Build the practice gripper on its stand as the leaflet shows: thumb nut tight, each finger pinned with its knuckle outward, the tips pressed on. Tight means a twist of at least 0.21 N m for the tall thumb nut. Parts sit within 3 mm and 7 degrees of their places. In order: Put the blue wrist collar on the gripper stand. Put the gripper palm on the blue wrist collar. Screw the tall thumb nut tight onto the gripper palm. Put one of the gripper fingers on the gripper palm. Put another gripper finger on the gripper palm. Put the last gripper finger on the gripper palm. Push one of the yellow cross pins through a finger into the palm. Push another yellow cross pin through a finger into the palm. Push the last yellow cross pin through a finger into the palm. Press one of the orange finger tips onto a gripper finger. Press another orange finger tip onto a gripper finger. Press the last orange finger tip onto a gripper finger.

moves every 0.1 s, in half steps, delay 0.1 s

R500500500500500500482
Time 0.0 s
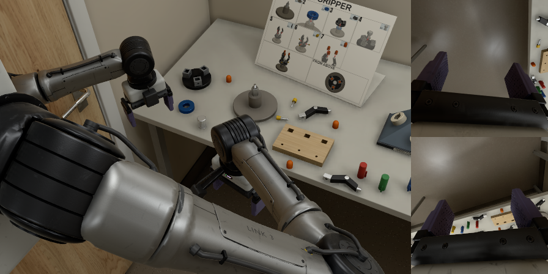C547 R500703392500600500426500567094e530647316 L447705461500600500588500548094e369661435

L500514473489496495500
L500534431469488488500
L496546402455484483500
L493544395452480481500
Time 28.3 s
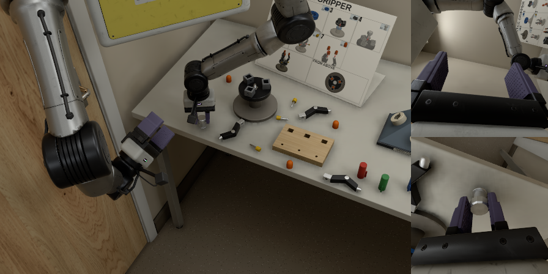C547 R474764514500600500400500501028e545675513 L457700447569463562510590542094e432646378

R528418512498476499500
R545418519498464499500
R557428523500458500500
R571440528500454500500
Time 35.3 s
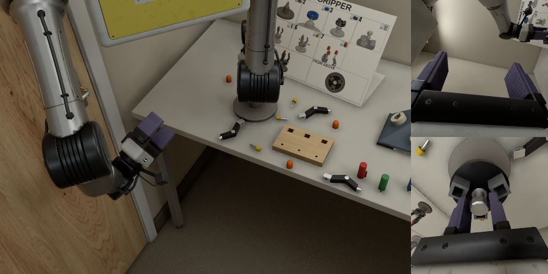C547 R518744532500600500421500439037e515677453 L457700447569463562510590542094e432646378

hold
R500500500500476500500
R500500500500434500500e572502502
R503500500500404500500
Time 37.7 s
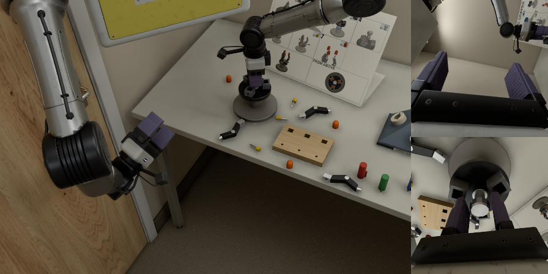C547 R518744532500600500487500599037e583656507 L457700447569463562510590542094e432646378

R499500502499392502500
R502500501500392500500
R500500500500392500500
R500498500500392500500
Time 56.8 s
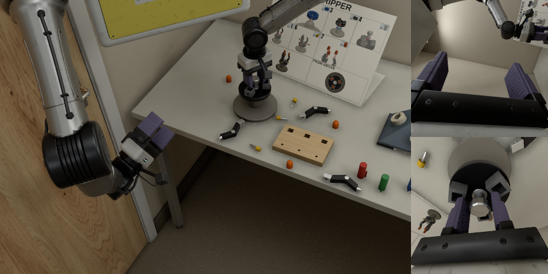C547 R518745532500600500416500446037e580646531 L457700447569463562510590542094e432646378

R500500500500500500500
hold
hold
R500498500500500500480
hold
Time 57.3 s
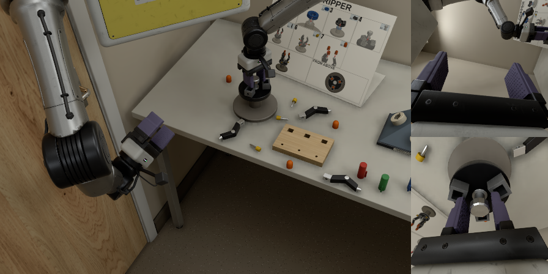C547 R518745532500600500417500445037e580645531 L457700447569463562510590542094e432646378

hold
hold
hold
hold
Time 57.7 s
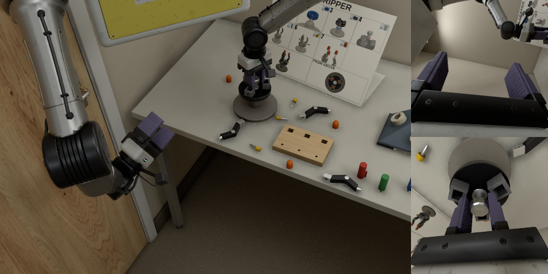C547 R518745532500600500417500445028e580645531 L457700447569463562510590542094e432646378

R500500500500524500500
R500502500500568500500
R500502500500598500500
R500502500500608500500
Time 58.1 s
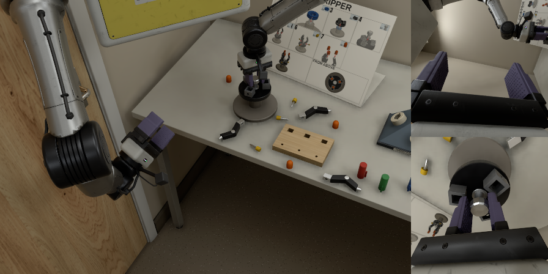C547 R518745532500600500401500484028e582647527 L457700447569463562510590542094e432646378

R500502500500610500500
R500502500500608500500
R500502500500608500500
R500502500500608500500
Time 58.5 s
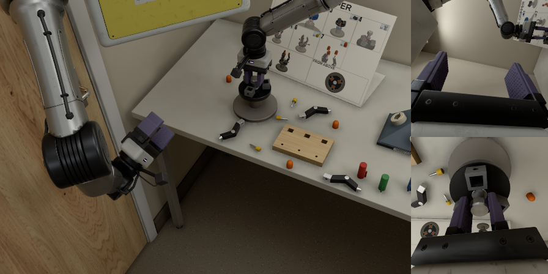C547 R518745532500600500415500552028e583650521 L457700447569463562510590542094e432646378

R500502500500610500500
R500502500500610500500
R500502500500608500500
R500502500500608500500
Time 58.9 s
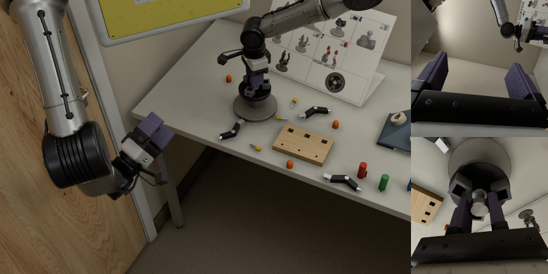C547 R518745532500600500490500599028e583655509 L457700447569463562510590542094e432646378

R500502500500608500500
R500502500500608500500
R500502500500608500500
R500502500500610500500
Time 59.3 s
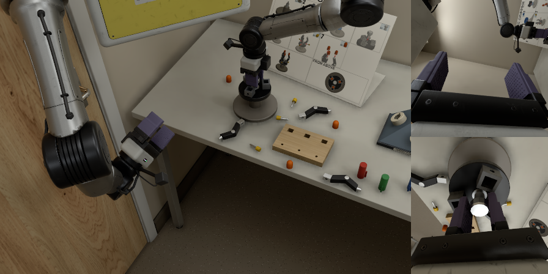C547 R518745532500600500565500576028e581660498 L457700447569463562510590542094e432646378

R500502500500610500500
R500502500500608500500
R500502500500608500500
R500502500500608500500
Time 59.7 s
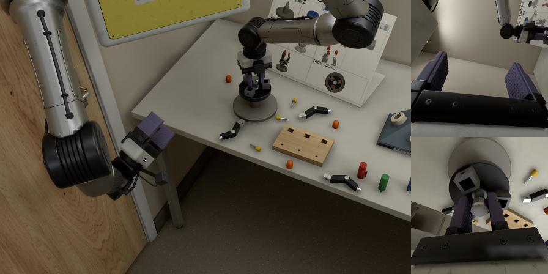C547 R518745532500600500600500505028e575666484 L457700447569463562510590542094e432646378

R500502500500608500500
R500502500500608500500
R500502500500608500500
R500502500500608500500
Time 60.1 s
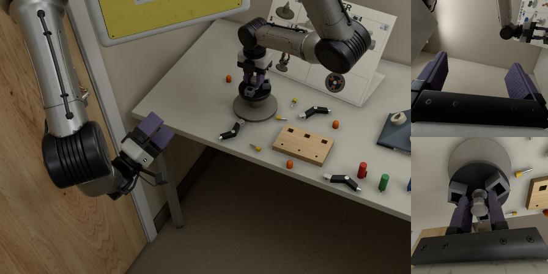C547 R518745532500600500572500431028e562672469 L457700447569463562510590542094e432646378

R500502500500608500500e417522444
R500502500500610500500
R500502500500610500500
R499502502500608500500e399512466
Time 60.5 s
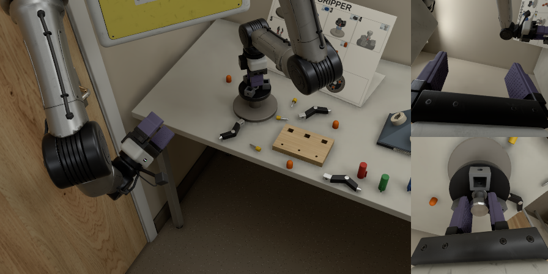C547 R518745532500600500510500400029e548675460 L457700447569463562510590542094e432646378

R497500500500586500500
R497500500500544500500
hold
hold
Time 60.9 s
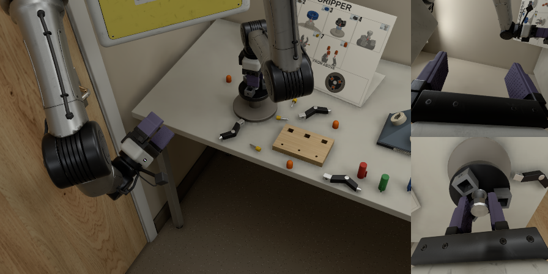C547 R518745532500600500462500407028e532677455 L457700447569463562510590542094e432646378

hold
R499500502500540500500
R499500502500572500500e430502492
R496500502501556498500
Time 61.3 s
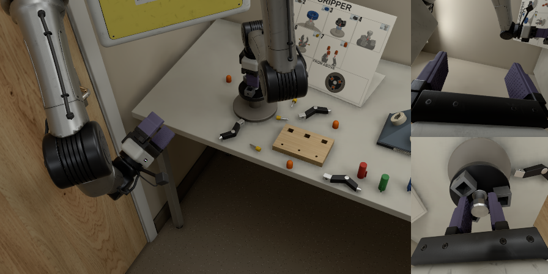C547 R518745532500600500446499416029e529677454 L457700447569463562511590542094e432646378

hold
R500500500500506500500
hold
R500500500500502500510
R500500500500502500508
hold
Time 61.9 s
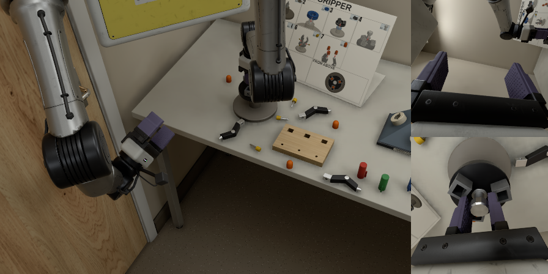C547 R518745532500600500433500426028e522677453 L457700447569463562510590542094e432646378

hold
hold
hold
hold
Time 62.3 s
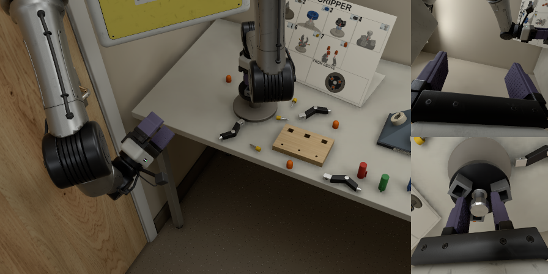C547 R518745532500600500433500426036e522677453 L457700447569463562510590542094e432646378

hold
R500480500
R503462500
R514454498498494503500
R529458494495486507500
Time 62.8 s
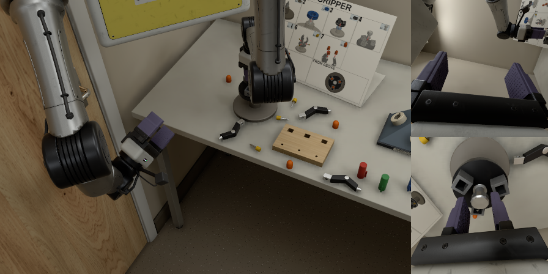C547 R519740532500600500433500426036e522676452 L457700447569463562510590542094e432646378

R558478487491470516500e579494499
R581498479489452526500e615490507
R591510479489442534500e623482516
R585516480490438539500
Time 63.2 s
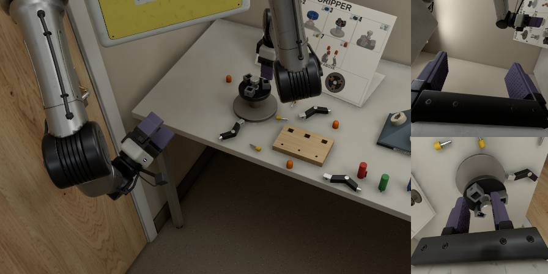C547 R534737528484598490462484409036e543674453 L457700447569463562510590542094e432646378

R577520481492436543500
R577522481497436547500
R573528480501440547500
R569538482504442549500
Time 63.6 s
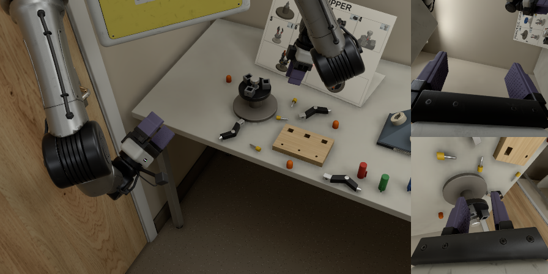C547 R551742524461588473514477404036e564669461 L457700447569463562510590542094e432646378

R560550484509446550500
R555560488511454547500
R541562490510464539500
R527556492508474527500
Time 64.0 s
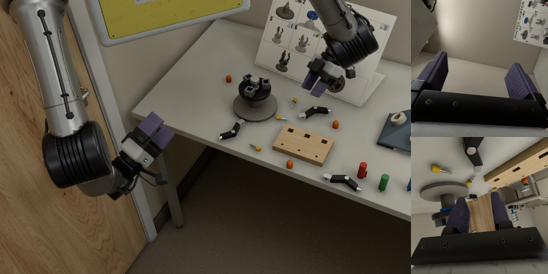C547 R562754521444574462551495414036e570668478 L457700447569463562510590542094e432646378

R513536495504486515500
hold
hold
hold
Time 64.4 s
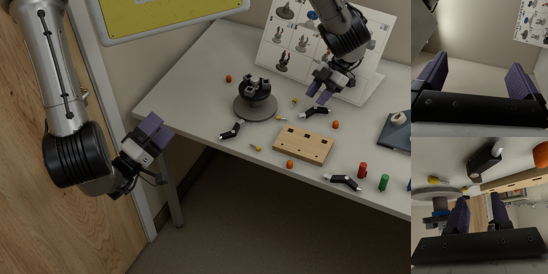C547 R564758520441570460556500417036e569669484 L457700447569463562510590542094e432646378

hold
R491518496500498500500
R484536491
R483538493500498500500
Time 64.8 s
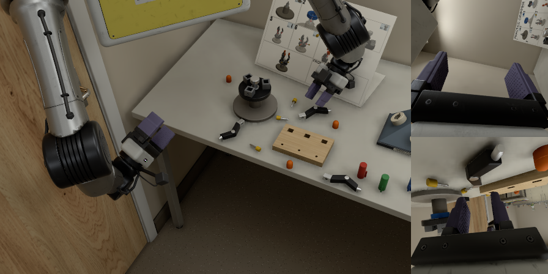C547 R563761520442570460557500418036e568670485 L457700447569463562511590542094e432646378

R487530494500498497489
R492526494
R490524493500500500500
R493514495
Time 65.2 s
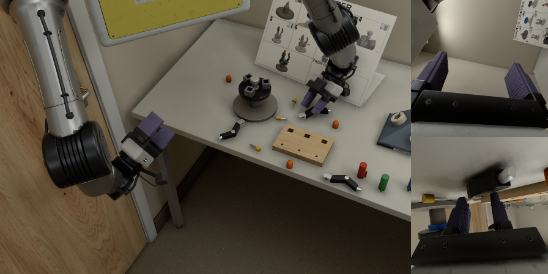C547 R560768518442571459558500418026e563672491 L457700447569463562510590542094e432646378

R498504499
hold
R499500502500500500474
hold
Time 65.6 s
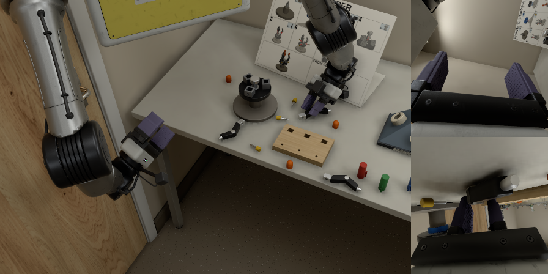C547 R560769518442571459558500418018e563672492 L457700447569463562510590542094e432646378

R500500500
hold
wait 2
R500478500
R500454500506500502500
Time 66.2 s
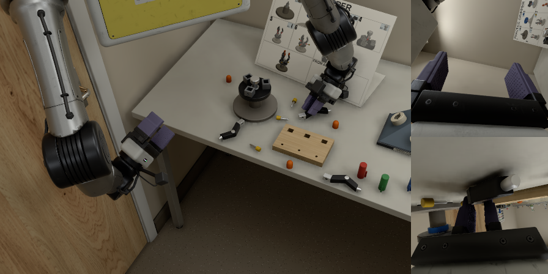C547 R560768518442571459558500418017e564672489 L457700447569463562510590542094e432646378

R493440500527492514500
R483436503549484527500
R477438505562478529500
R474444506569476527500
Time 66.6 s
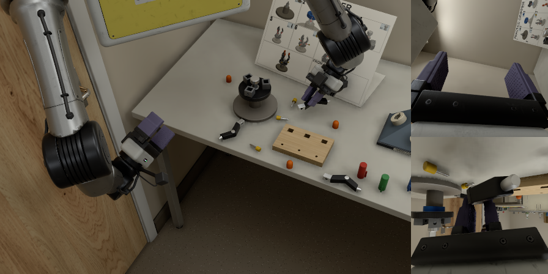C547 R557756519437572472563526427017e568668470 L457700447569463562510590542094e432646378

R471452506573474522500
R468458504574472516500
R465462505575470509500
R465466505575470501500
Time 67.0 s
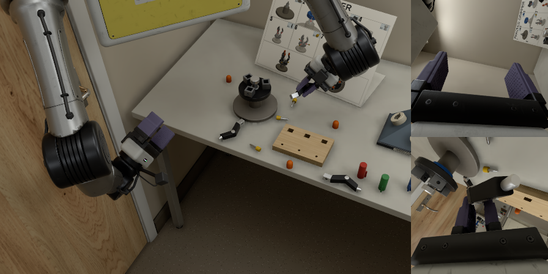C547 R552747520430571494567562460017e567666458 L457700447569463562510590542094e432646378

R462470505576470497500
R460474504573470493500
R459476506572470487500e455498449
R458478504572470482500
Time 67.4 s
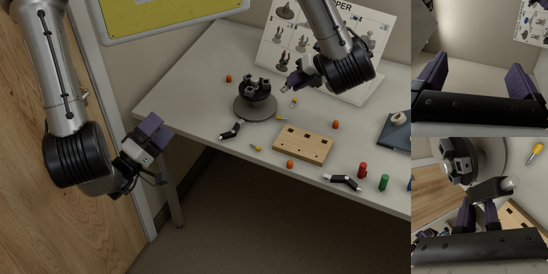C547 R543739521430569520572566521017e559664443 L457700447569463562510590542094e432646378

R456480503571468476500
R456482503568470472500
R453486504566470466500
R450488501564470462500
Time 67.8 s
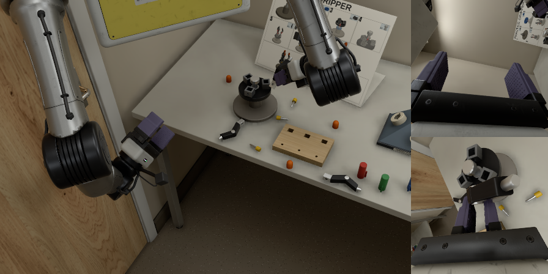C547 R533735522436566540571530564017e549662433 L457700447569463562510590542094e432646378

R447488502558472455500
R444492502552474454500e443490467
R443494501545476453500e441492473
R446498501534480458500
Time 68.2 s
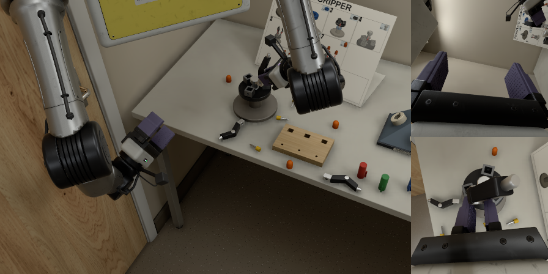C547 R522733522448565555557478579017e537660426 L457700447569463562510590542094e432646378

R464512499520488472500
R486524500508496489500
R498518499502498497500
hold
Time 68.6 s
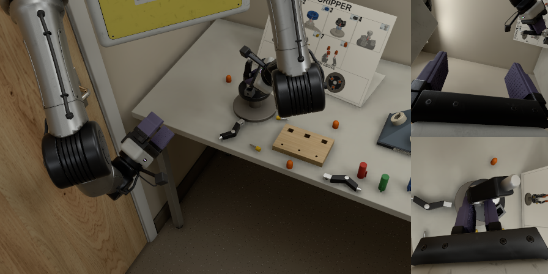C547 R515736522455566561545458579017e534661426 L457700447569463562510590542094e432646378

hold
hold
R499502502500502500500
R497506500498504499500
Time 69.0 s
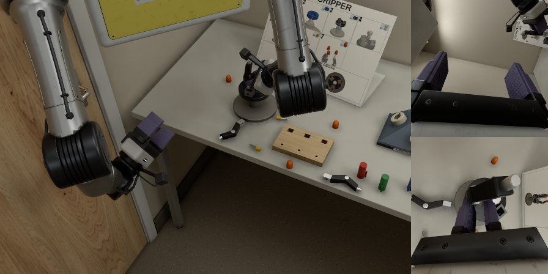C547 R515736522455566561545458579017e533661426 L457700447569463562510590542094e432646378

R498508499
R500510500
R502510501
R500510500
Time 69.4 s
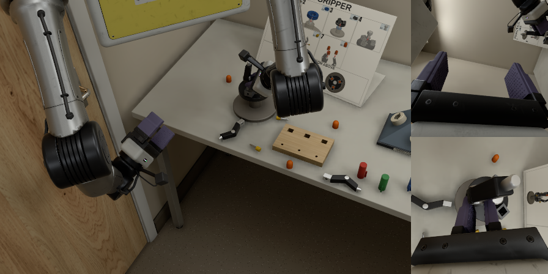C547 R515738522456566561546458579017e533661427 L457700447569463562510590542094e432646378

R501506498
hold
hold
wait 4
R501508498
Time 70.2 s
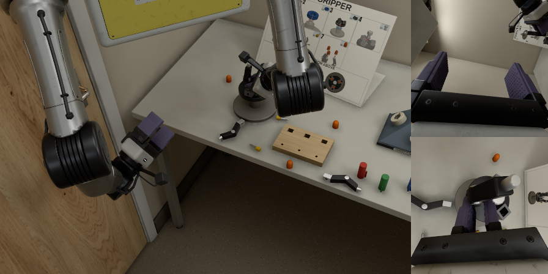C547 R515739522456566561546458579017e533662427 L457700447569463562510590542094e432646378

R501516498
R501518498
R501516498
R501510498
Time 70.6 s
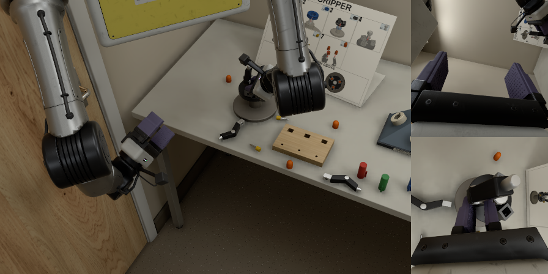C547 R515742522456566561546458578017e534662428 L457700447569463562510590542094e432646378

hold
hold
R501502498500500500510
R501500498500500500507
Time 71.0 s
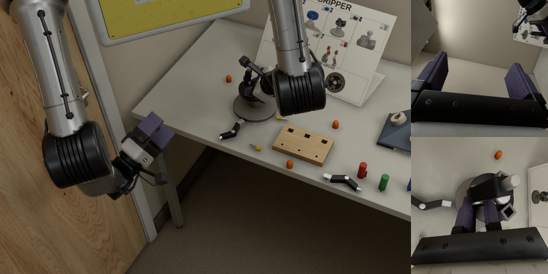C547 R515743522456566561546458578017e534663429 L457700447569463562510590542094e432646378

R501500498
hold
hold
hold
hold
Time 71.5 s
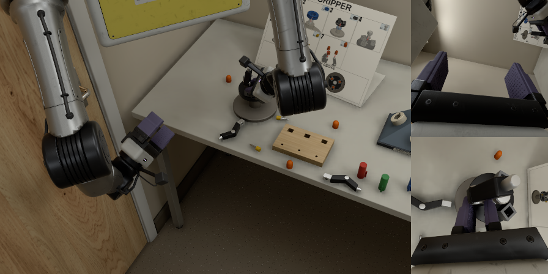C547 R515743522456566561546458578022e534663429 L457700447569463562510590542094e432646378

hold
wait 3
R499500502
hold
R497500500
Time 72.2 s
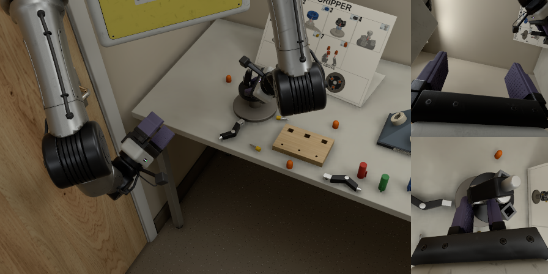C547 R515743522456566561546458578024e534663429 L457700447569463562510590542094e432646378

hold
hold
hold
R507490493
